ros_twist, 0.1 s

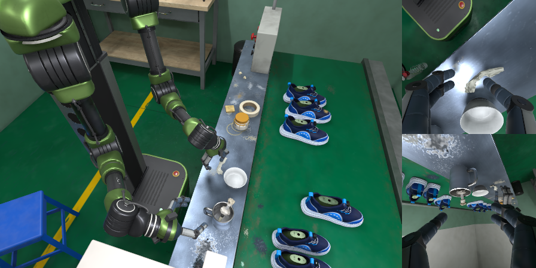R 460 -345 937, 47 67 -57, -82 58 0, 79, tips 0 -49 145, 12 48 147, -12 48 146. L 458 -44 795, 0 0 -100, 70 71 0, 51, tips 0 35 145, 12 -34 147, -12 -34 146. Camera 573 -612 1680, -19 61 -77, 96 29 -1

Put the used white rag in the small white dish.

right_twist: {linear: {x: 0.000, y: 0.000, z: 0.000}, angular: {x: 0.00, y: 0.00, z: 0.00}}
right_gripper: {position: 0.080}
right_thumb: {thumb_x: 0.000, thumb_y: 0.000, thumb_z: 0.000}
right_index: {index_x: 0.000, index_y: 0.000, index_z: 0.000}
right_middle: {middle_x: 0.000, middle_y: 0.000, middle_z: 0.000}
left_twist: {linear: {x: 0.028, y: 0.010, z: 0.009}, angular: {x: -0.01, y: -0.03, z: -0.62}}
left_gripper: {position: 0.052}
left_thumb: {thumb_x: 0.000, thumb_y: 0.000, thumb_z: 0.000}
left_index: {index_x: 0.000, index_y: 0.000, index_z: 0.000}
left_middle: {middle_x: 0.000, middle_y: 0.000, middle_z: 0.000}
